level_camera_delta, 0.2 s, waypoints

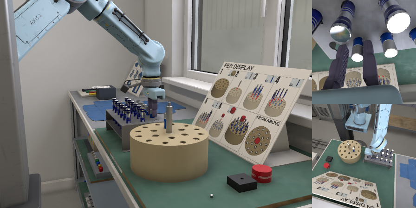R -17 233 1011, 0 100 0, -37 0 93, 24. Camera 350, 0 20 98, 100 0 0

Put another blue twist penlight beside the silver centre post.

R500500500500500501486
